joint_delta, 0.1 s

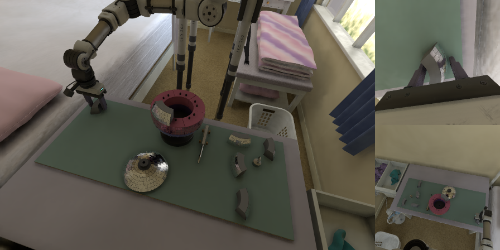R joints 93 87 -105 89 -92 75 -3, 603 -411 26, 0 0 -100, 0 -100 0, 57. Torso joints 649. Base. Camera 1069 97 604, -64 -12 -76, -26 96 7

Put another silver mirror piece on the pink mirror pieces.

R500500500500500500500497 B500500500
